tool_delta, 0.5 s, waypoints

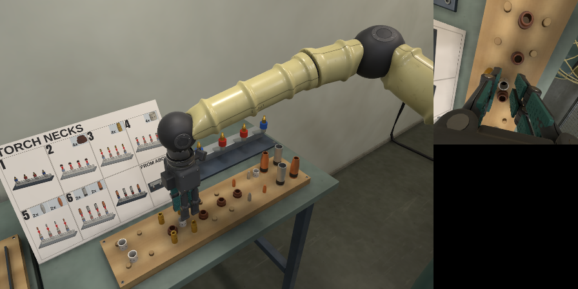R -91 584 545, 0 100 0, 59 0 -81, 27. Camera 643, -1 58 81, 100 2 0

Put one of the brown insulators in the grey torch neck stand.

R499500529500500500500
